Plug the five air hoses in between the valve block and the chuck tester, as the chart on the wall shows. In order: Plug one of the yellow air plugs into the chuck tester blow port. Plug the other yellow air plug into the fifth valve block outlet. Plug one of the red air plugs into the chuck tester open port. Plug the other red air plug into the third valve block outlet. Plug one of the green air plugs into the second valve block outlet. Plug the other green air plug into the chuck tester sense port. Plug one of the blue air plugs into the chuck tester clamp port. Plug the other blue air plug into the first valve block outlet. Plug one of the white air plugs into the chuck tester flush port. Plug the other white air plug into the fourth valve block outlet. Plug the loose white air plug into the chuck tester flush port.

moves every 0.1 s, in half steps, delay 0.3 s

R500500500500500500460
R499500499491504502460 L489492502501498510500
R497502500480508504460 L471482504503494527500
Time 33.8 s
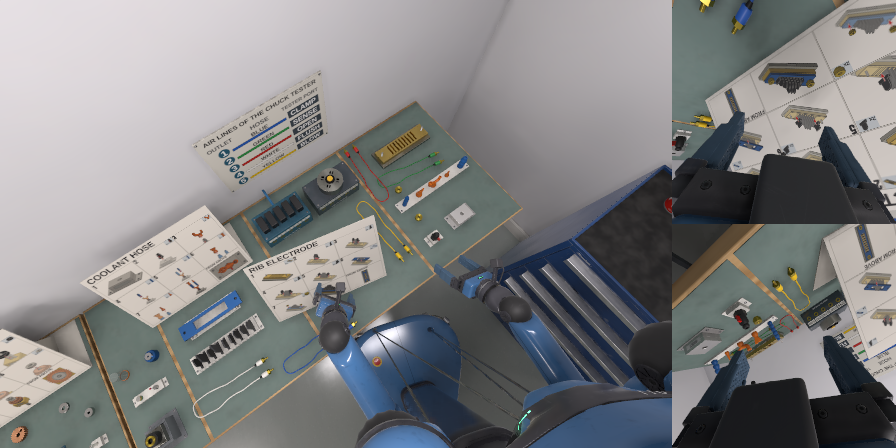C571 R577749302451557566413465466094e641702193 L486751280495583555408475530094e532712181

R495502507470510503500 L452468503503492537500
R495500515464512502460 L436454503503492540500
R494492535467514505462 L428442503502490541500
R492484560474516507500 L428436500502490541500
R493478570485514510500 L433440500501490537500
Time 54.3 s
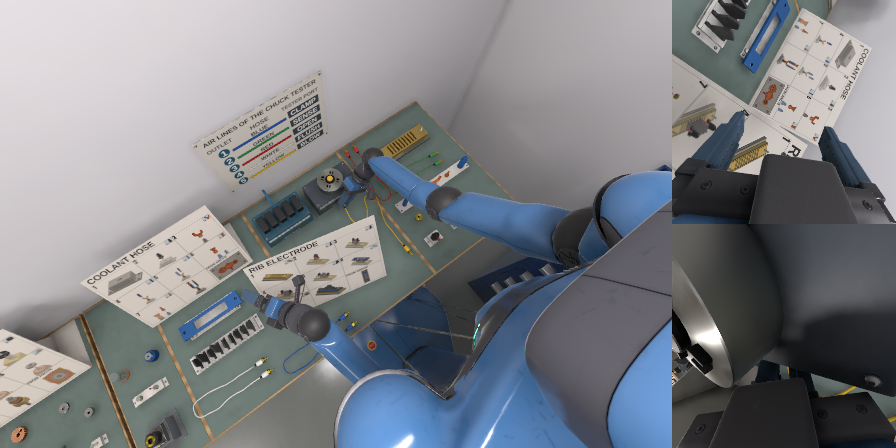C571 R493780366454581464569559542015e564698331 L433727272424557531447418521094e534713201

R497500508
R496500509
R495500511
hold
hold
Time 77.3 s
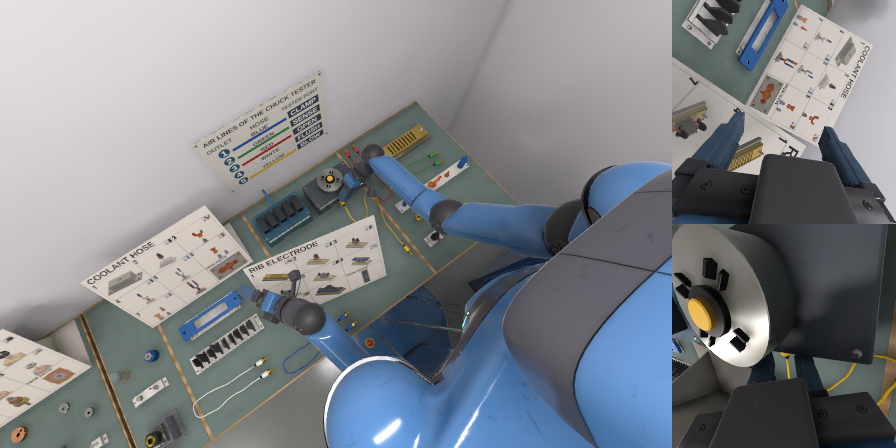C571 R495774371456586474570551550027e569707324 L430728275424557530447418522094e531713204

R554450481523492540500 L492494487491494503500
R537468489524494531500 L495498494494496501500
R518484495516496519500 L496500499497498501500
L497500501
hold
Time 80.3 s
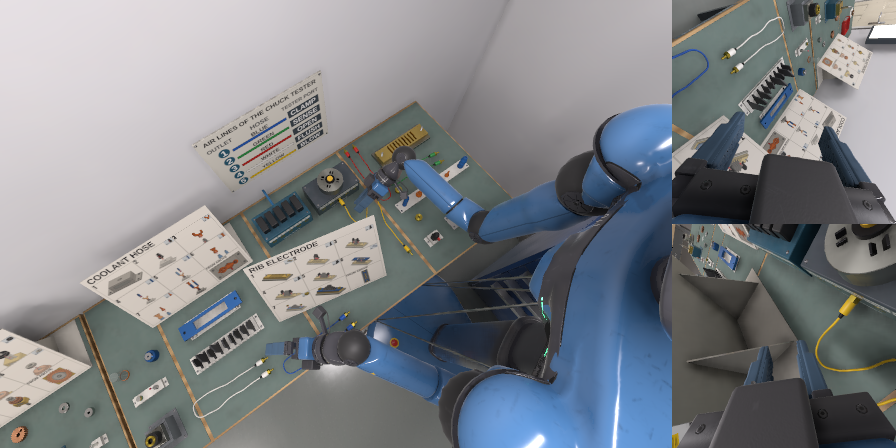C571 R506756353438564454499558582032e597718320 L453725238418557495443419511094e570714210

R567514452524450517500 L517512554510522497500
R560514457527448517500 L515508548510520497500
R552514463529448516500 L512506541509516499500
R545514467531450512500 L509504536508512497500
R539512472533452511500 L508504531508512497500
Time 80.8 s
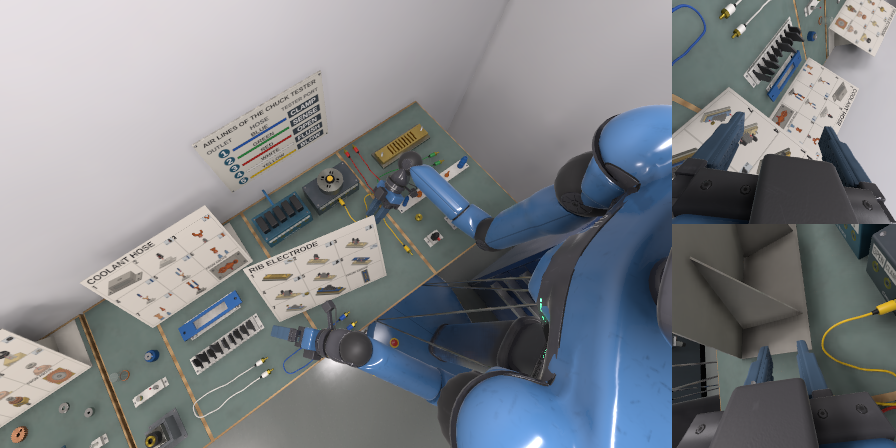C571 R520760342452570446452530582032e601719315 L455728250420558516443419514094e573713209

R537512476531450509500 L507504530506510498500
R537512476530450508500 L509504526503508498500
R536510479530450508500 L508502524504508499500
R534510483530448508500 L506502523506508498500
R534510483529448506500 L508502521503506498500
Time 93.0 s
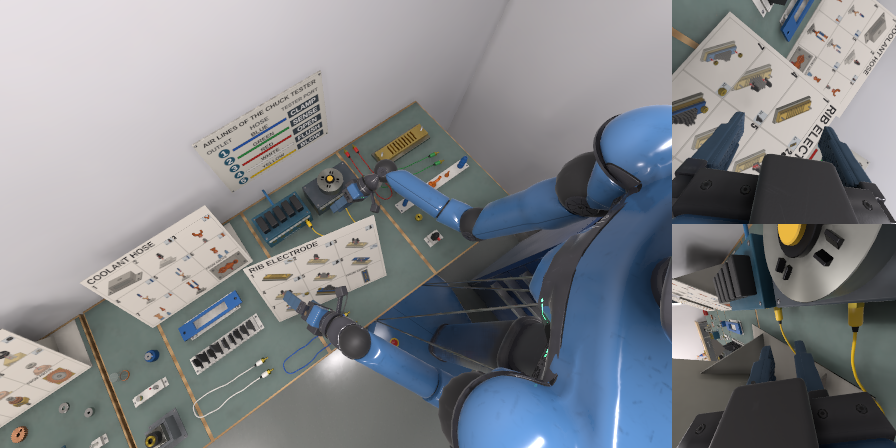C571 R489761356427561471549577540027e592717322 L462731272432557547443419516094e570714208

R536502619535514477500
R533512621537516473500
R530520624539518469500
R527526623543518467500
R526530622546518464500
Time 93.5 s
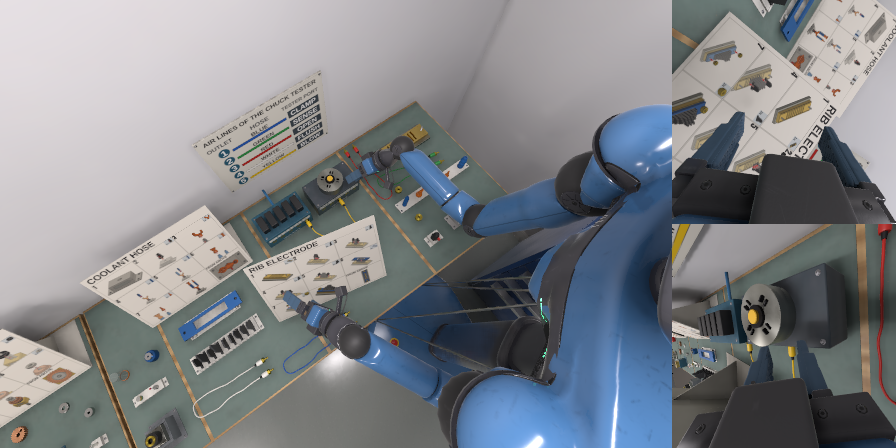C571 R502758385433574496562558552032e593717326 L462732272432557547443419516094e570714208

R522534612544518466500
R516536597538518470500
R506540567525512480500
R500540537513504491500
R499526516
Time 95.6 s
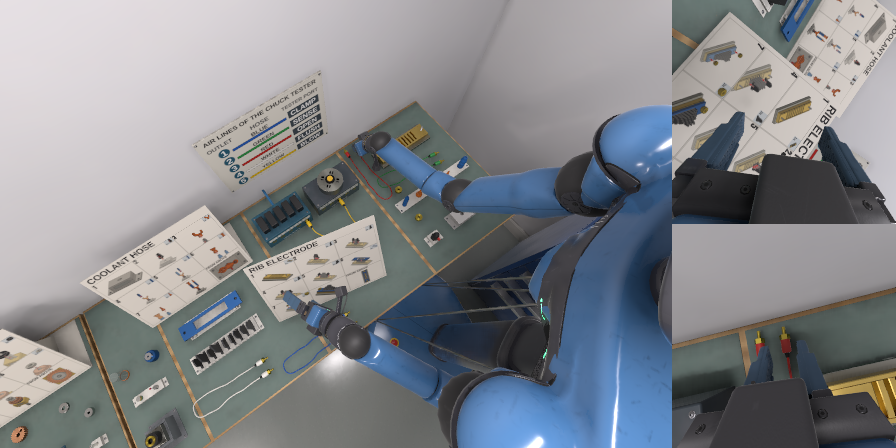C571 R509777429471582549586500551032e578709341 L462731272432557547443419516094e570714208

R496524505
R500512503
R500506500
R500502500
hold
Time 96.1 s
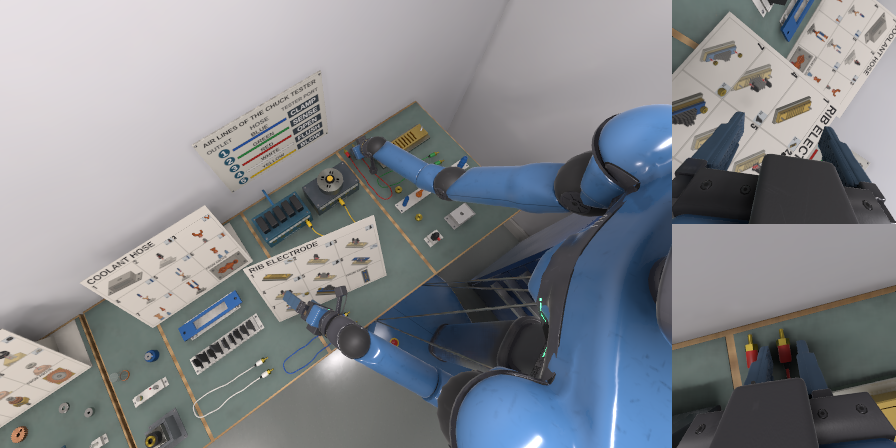C571 R508787431471582550586500550032e572703348 L462732272432557547443419516094e570714208

hold
R500500500500500500468
hold
hold
hold
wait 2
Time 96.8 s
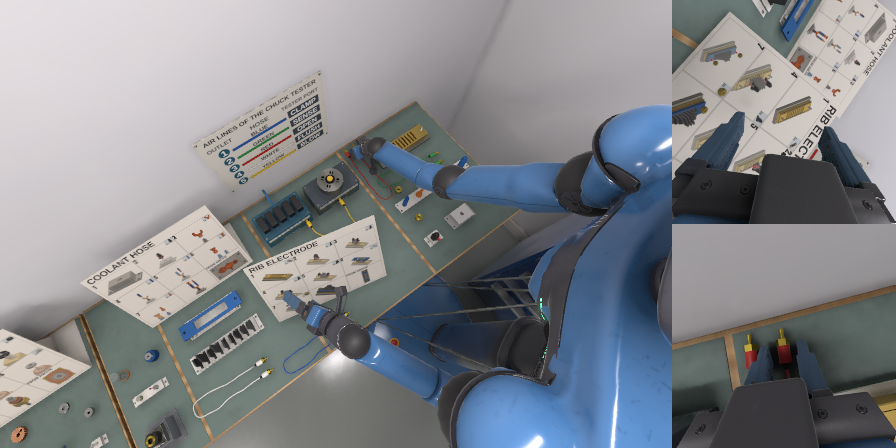C571 R508788432471582550586500550030e571703349 L462732272432557547443419516094e570714208

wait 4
R502498499
hold
hold
hold
R500470497
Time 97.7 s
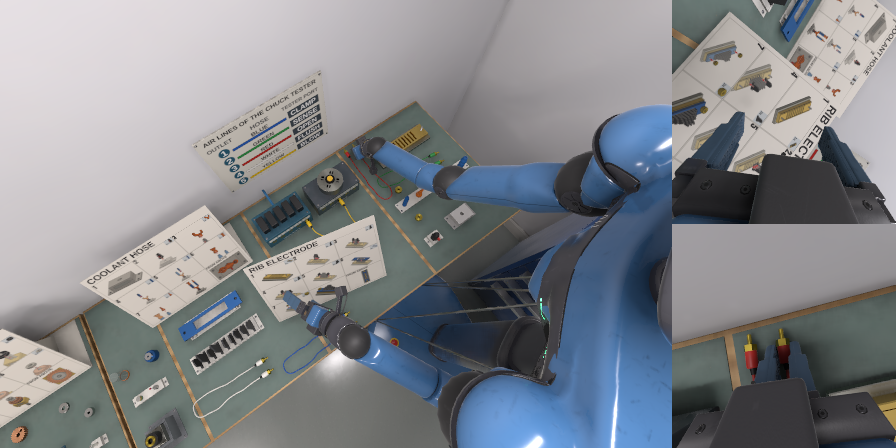C571 R508787431471582550586500550016e572703349 L462732272432557547443419516094e570714208

R500442493500498503500
R500430473498494514500
R501428450495490524500
R501432423492484533500
R501438403489480540500
R503450392486480539500
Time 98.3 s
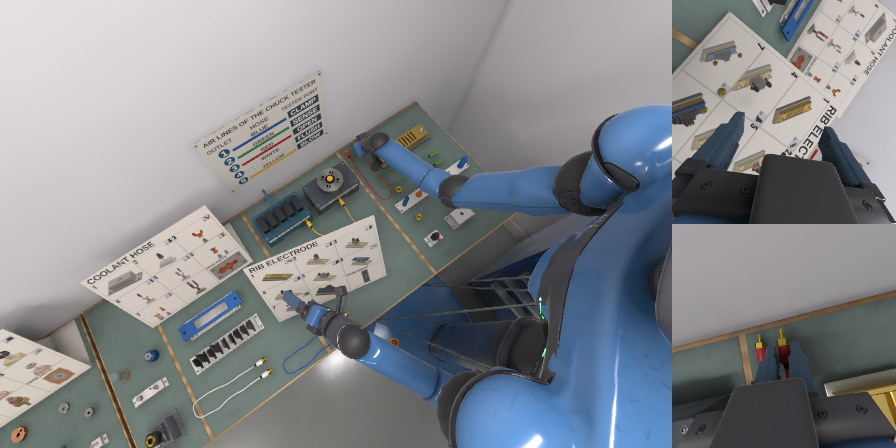C571 R508777429467581548585504552016e578709342 L462732272432557547443420516094e570714208

R503458387485482538500
R503470384483486534500
R501480381481488531500
R492490380480490527500
R482502382479494522500
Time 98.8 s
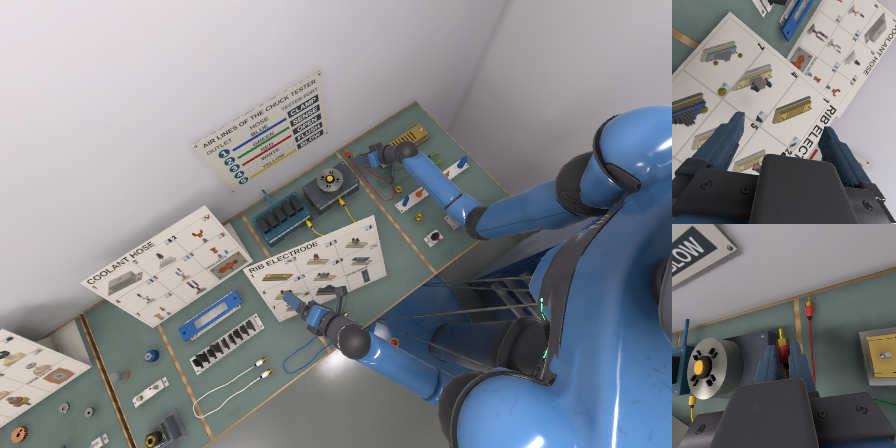C571 R509761402435569532569537562016e597718321 L462731272432557547443419516094e570714208

R464514392478500518500
R445526404478504514500
R427536422477506509500
R416544438477508506500
R416550455482508503500
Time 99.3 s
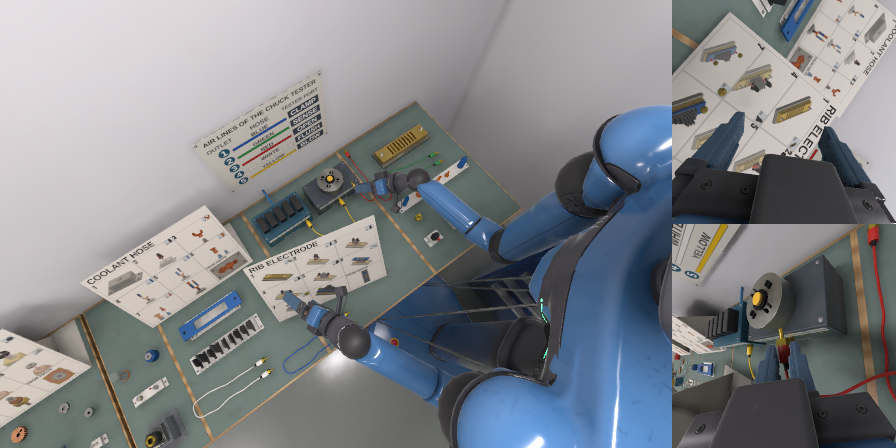C571 R506760370419557516554562556016e610719306 L462731272432557547443419516094e570714208

R425552468487508502500
R448554483491506501500
R474550494
R490530500
hold
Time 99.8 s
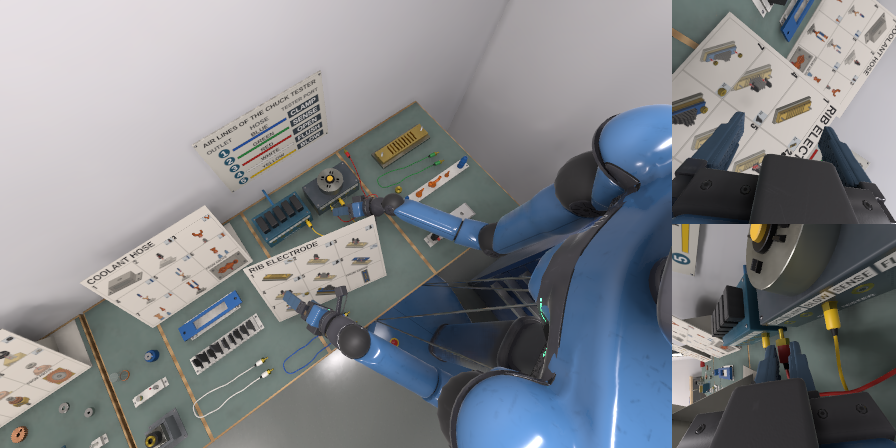C571 R485772354417555512554574540016e602719312 L462732272432557547443420516094e570714208

hold
hold
R498502504
R496502508
R494502509
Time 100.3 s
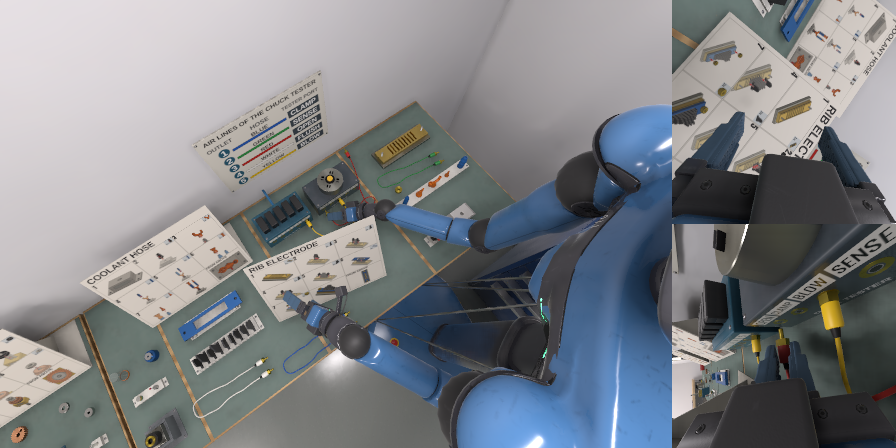C571 R481779354417555512555574538016e597718314 L462731272432557547443419516094e570714208

R494500509
R494498509
R494500509
hold
hold
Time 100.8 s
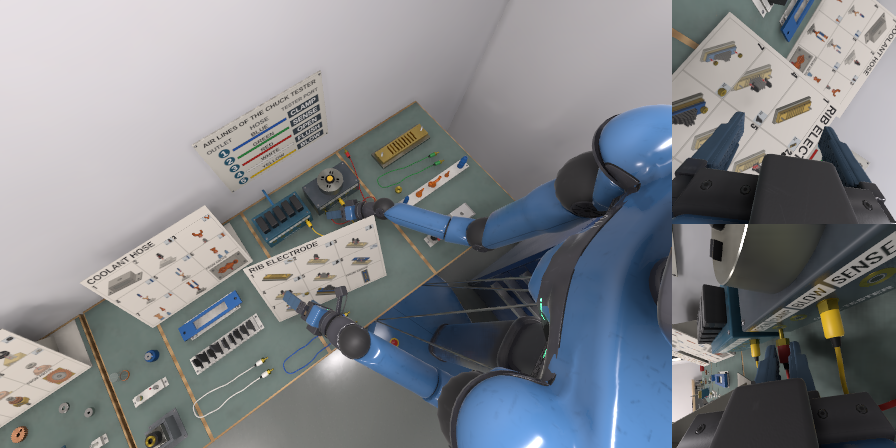C571 R480780355417555512555574538016e595718315 L462732272432557547443419516094e570714208

hold
R494500509
R491500514
R488500518
R488500518
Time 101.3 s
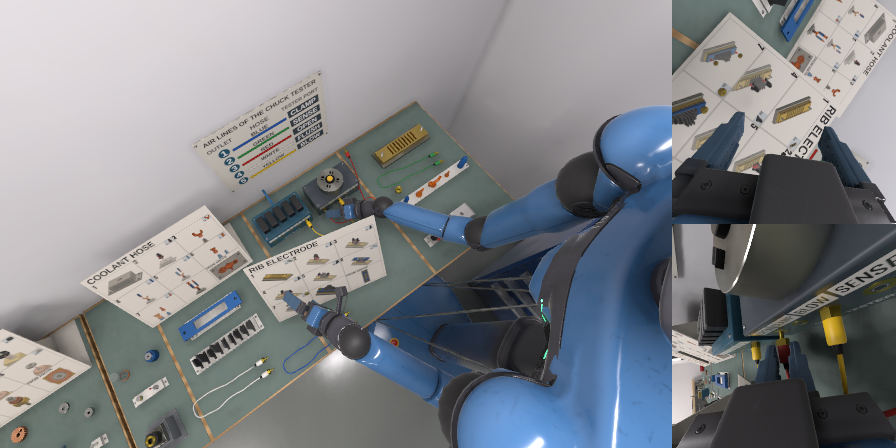C571 R479780356417555512555574539016e594718316 L462731272432557547443419516094e570714208

R487500519
R487500519
hold
R491500514
hold
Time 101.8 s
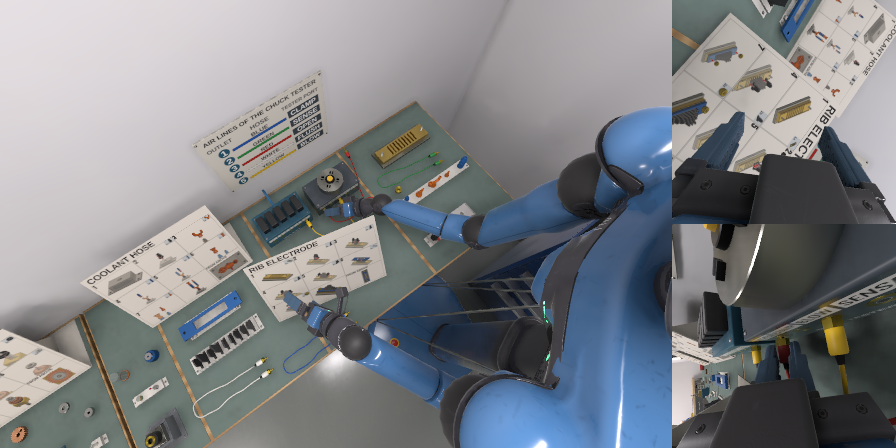C571 R478780358417555511554574539016e592718318 L462731271432557547443419516094e571714207

hold
R496500508
R500500503
R502500499
R503500498
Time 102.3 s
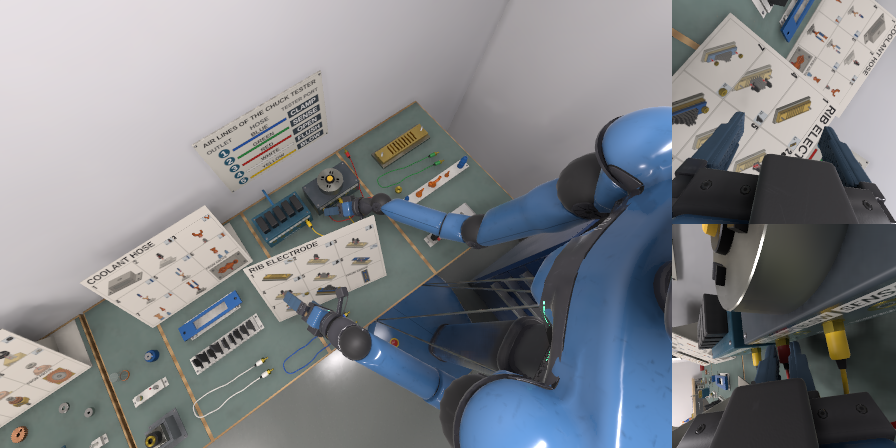C571 R478780358417555511555574539016e591717318 L462731271432557547443419516094e570714208

R503500498
hold
hold
hold
R502500499
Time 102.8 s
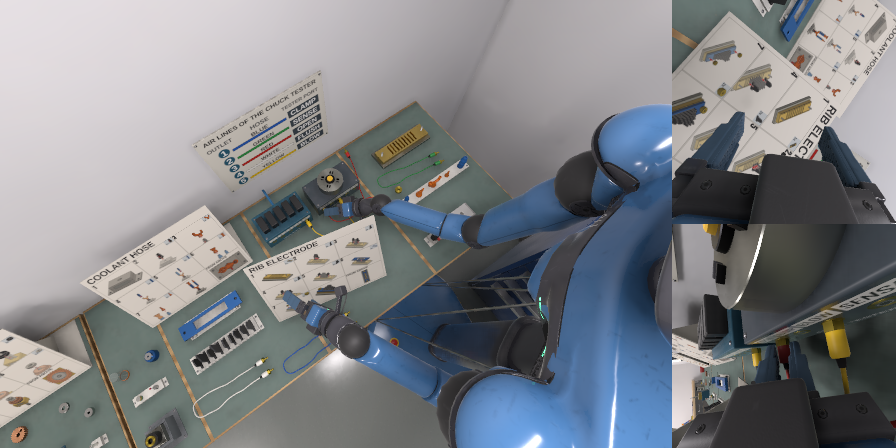C571 R478780358417555512555574538016e592718317 L462732272432557547443420516094e570714208

R501500502500500500511
hold
hold
hold
hold
hold
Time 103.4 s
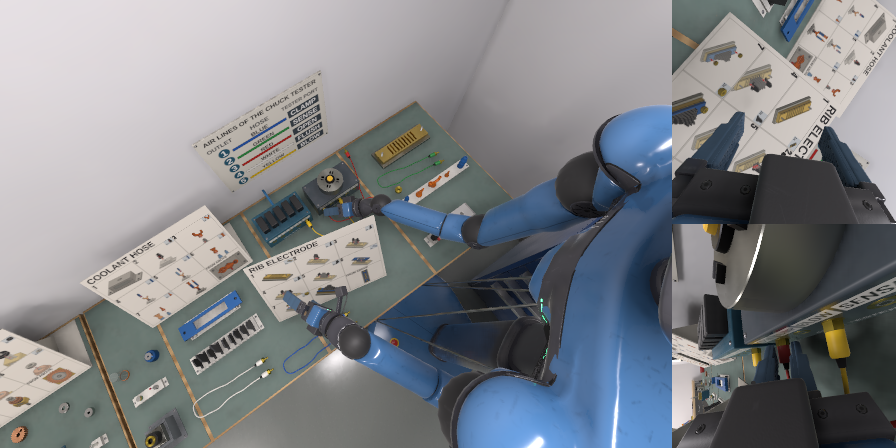C571 R478780358417555512555574538026e592718317 L462731272432557547443419516094e570714208

R522478504
R546454509 L499500498498500501500
R556430516500502500500 L500498497495500504500
R554410523502504499500 L500496497492500503500
R548400532 L499498496492500503500
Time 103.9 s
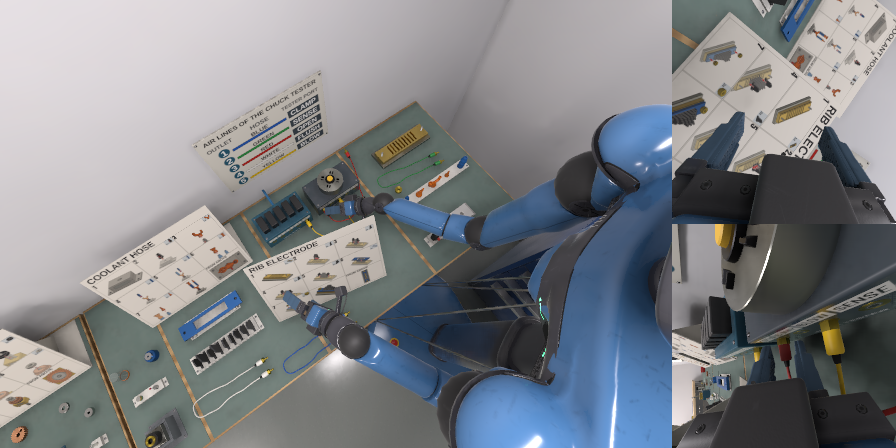C571 R481777359417555512555574538027e594718316 L461732272432557547443420516094e570714208

R539400541502502499505 L495498494492500506500
R529402553503502498500 L493496490489500505500
R520408565505502496500 L493494487489500505500
R510414579506500495500 L491492484487500507500
R501422590505500494500 L490490480486500508500
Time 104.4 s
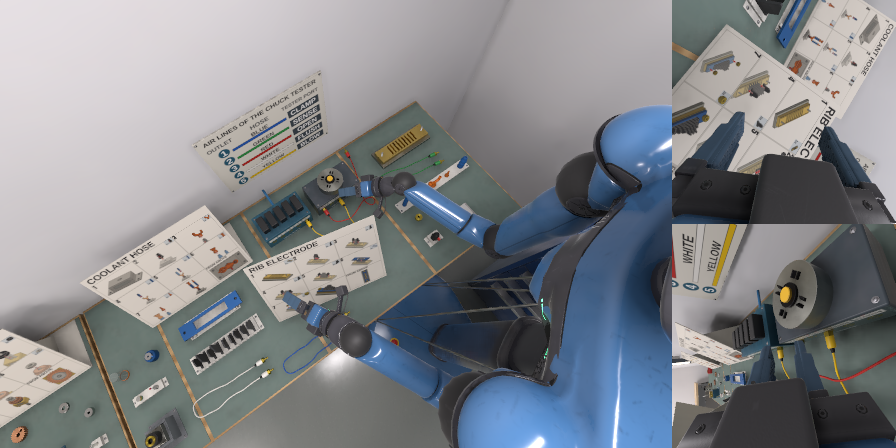C571 R494751368418556515557573538027e606719310 L461731270430558542446419522094e570714207

R497428596507498493500 L488484477484500509500
R497434596510496493500 L487480475483500510500
R500442586511494492500 L486478471484498509500
R503450576511494492500 L484478467489496508500
R506462557510494490500 L482490468493496507500
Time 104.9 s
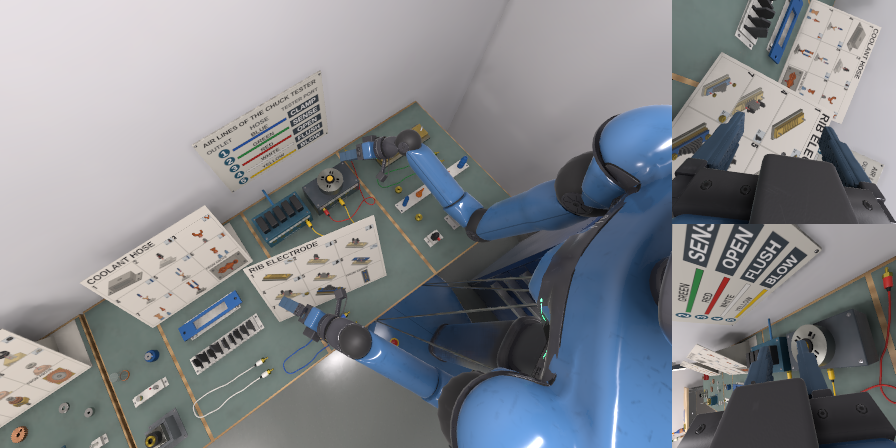C571 R496729391421559518560568543032e595718322 L458728265426558535452419534094e570714208

R507474537510494490500 L483502473495494506500
R504486519508498494500 L490504483
L496502495
hold
hold
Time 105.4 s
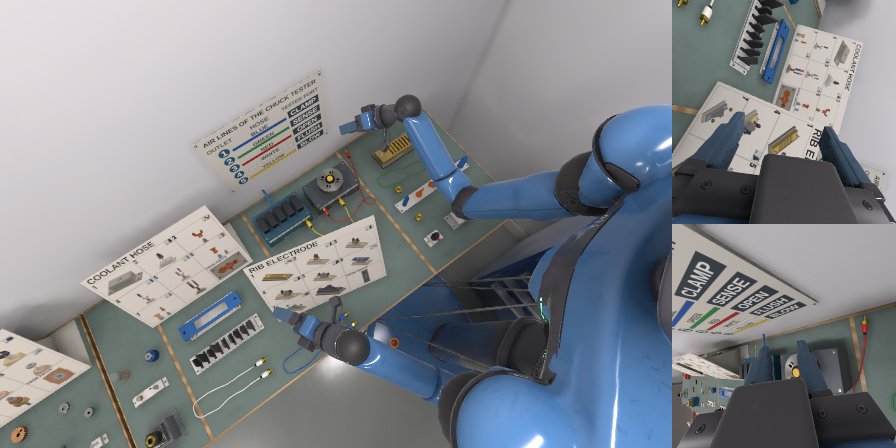C571 R497719408425563519562558553032e585712337 L454725257421556527456419539094e570714210

hold
R502506499e500506500 L500506500e502506499
R502518499e500518500 L500518500e502518499
R500530500e500532500 L502530499e502532499
R500540500e500540500 L500540500e502540499
R500550500e502542499 L500550500e503540498
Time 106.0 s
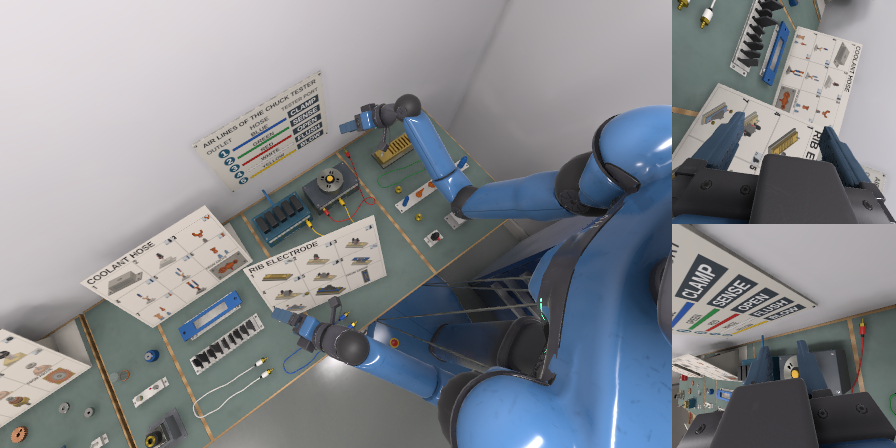C571 R497719408425563520563557553032e585713337 L454726257421555527456419539094e570715210

R500550500e502542499 L500548500e503540498
R500544500e500540500 L500544500e502540499
R500536500e498540501 L500538500e500540500
R500538500e500540500 L500540500e502540499
R500538500e500540500 L500538500e502540499
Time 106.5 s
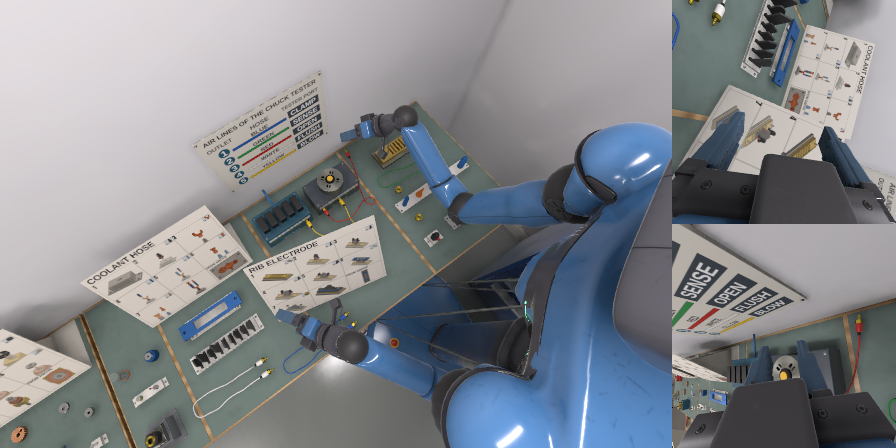C571 R497731408425563520563557553032e586723337 L454738257421555527456419539094e571725210

R500538500e500540500 L500536500e500540500
R500536500e498540501 L500536500e500540500
R500540500e500540500 L502540499e502540499
R500540500e500540500 L502540499e502540499
R502538499e500540500 L500538500e500540500
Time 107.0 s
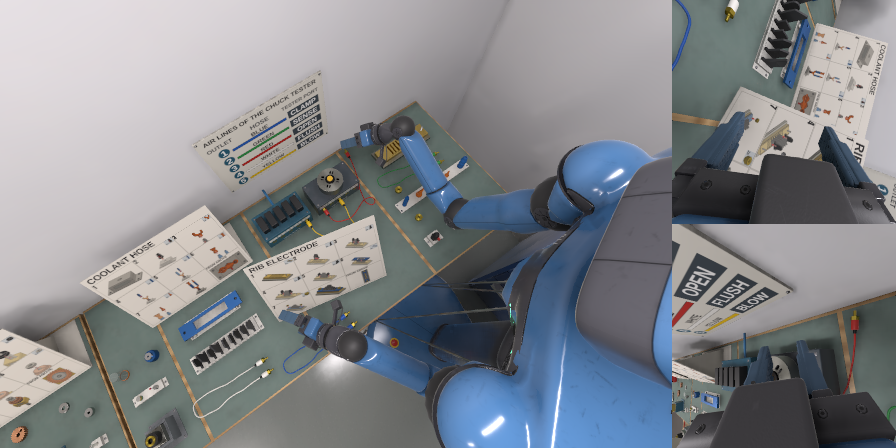C571 R497742408425563520563557553032e586734337 L454749257421555527456419539094e571736210

R500536500e500540500 L500538500e500540500
R500534500e498538501 L500534500e500540500
R500526500e498536504 L500526500e498540501
R500512500e498522504 L500512500e498524501
hold
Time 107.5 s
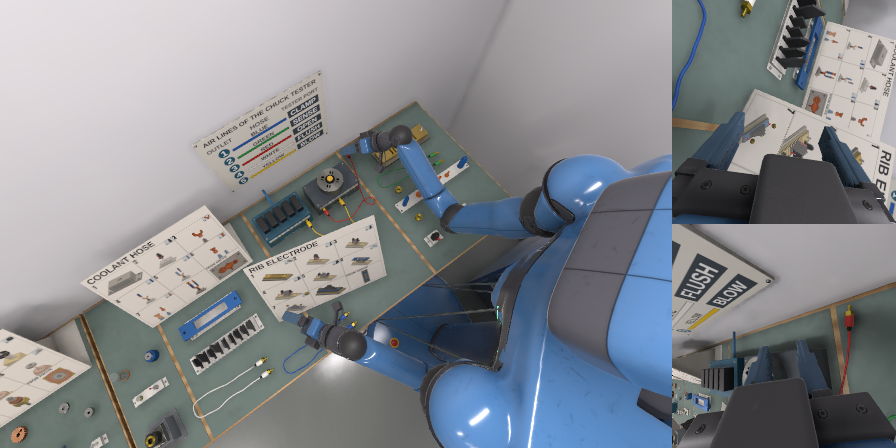C571 R497753408425563520563557553032e586746337 L454760257421555527456419539094e571747210

hold
hold
hold
R501504502500500497500
R502510513497502482500 L501502502506498498500
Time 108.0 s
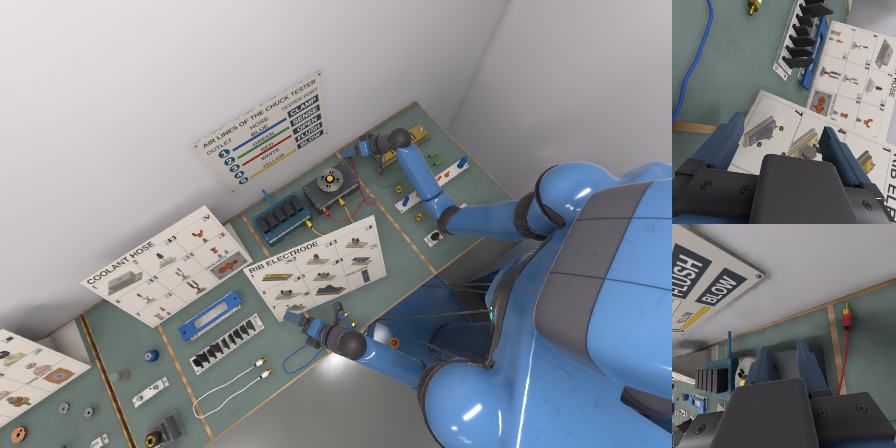C571 R497756408425563520563557553032e585750337 L454763257421555527456419539094e570752210

R503516528494506467500 L504504505512496496500
R503522542492508459500 L509506509514496492500
R505530548493508453500 L511506512514496492500
R506530543495506449500 L511506512513496493500
R509528533496504446500 L510506510511498495500
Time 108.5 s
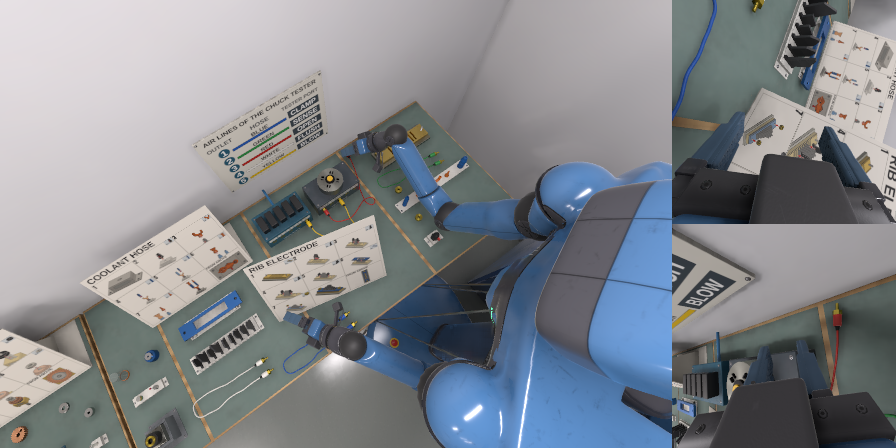C571 R497759411434573520570550551032e581748342 L454764257421555528454418534094e571752210

R510532527496504446500 L509506509510498493500
R509536523498504452500 L507506507508498494500
R505540514501504470500 L505504506508498497500
R502540506501502487500 L502502503505498496500
R501526502 L501500502503500498500
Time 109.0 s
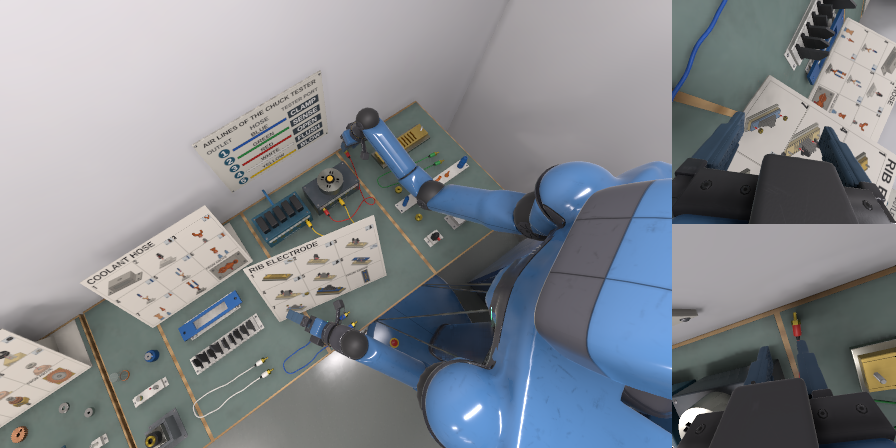C571 R499768422477596519589512545032e564734355 L457766260424557532448418523094e572752209

L500498500
hold
hold
R498522504
R496542508
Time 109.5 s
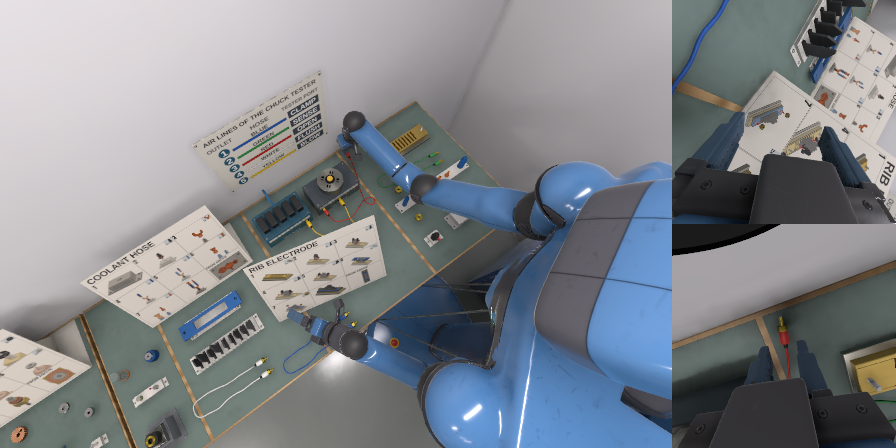C571 R500775424491598519590500543032e560730357 L458766261425557534446418519094e572752209

R497546507
R498542504
R497532502
R498522501
R500514500
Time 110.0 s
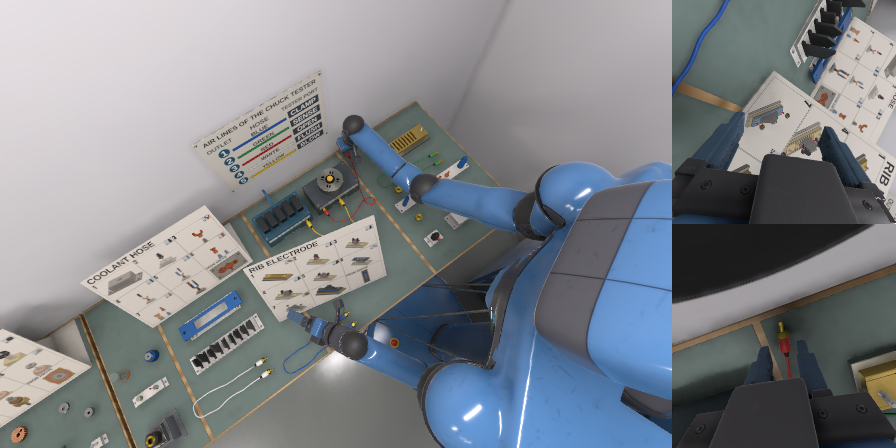C571 R499783425491598519590500543032e560729357 L458766261425557534446418519094e572752209

R500508500
hold
hold
R500500500500500500468
hold
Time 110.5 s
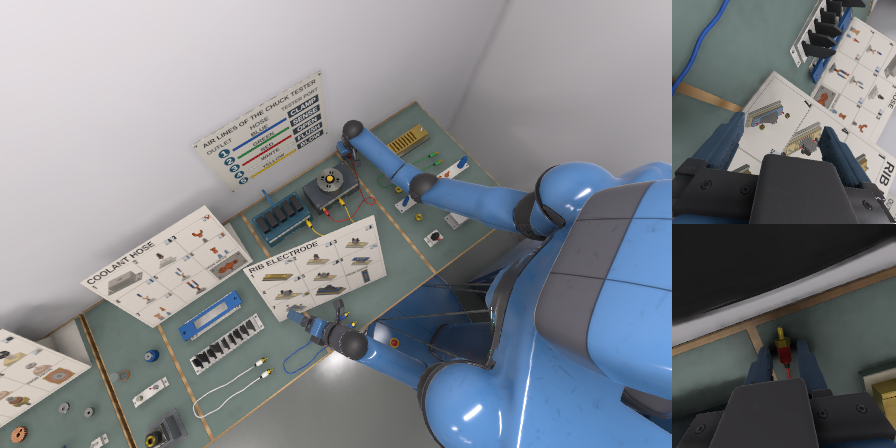C571 R499789426491598519590500543032e560729357 L458766261425557534446418519094e572752209

hold
R500498500
hold
hold
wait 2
R502468499500500503500
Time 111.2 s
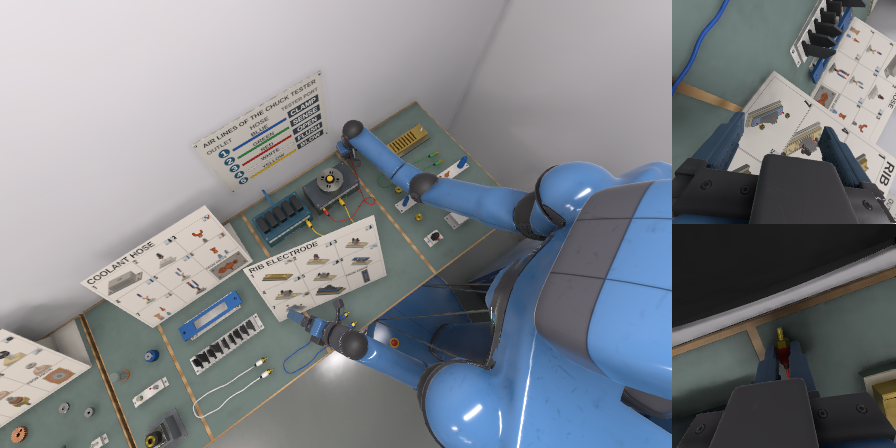C571 R499789426491598519590500543016e560729357 L458766261425557534446418519094e572752209

R504436495497498507500
R511424475488490518500
R521420450481482531500
R523422432473478541500
R519426417468476548500
R510430404463476549500
